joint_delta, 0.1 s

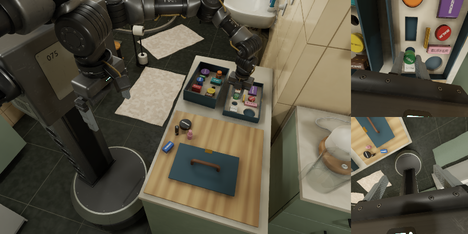R joints 131 19 -85 121 -84 42 -164, 371 -109 460, 0 0 -100, 0 -100 0, 110. L joints 90 49 -122 69 -59 11 24, 552 513 71, 1 1 -100, 100 2 1, 27. Torso joints 776. Camera 692 -347 868, -32 56 -77, 86 51 0

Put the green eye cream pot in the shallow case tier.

R500500500501500500501500 L474490502480519499496473
